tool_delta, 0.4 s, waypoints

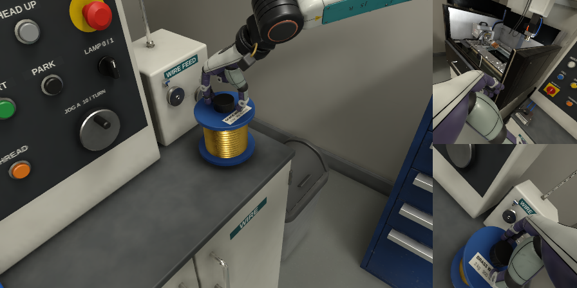R -13 409 584, 1 100 0, -84 1 54, 55, tips 14 12 122, 24 83 123, 6 83 123, -8 30 76, -18 32 68. L -118 200 -58, -20 59 78, 94 -11 32, 93, tips 15 10 122, 21 -103 119, 4 -105 123, -13 -106 119, -28 -102 98. Camera 550, -5 67 74, 100 7 0

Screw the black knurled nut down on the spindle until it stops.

R500502499498501454501t500499500i500501500m500501500r499501502l500500502 L500500500
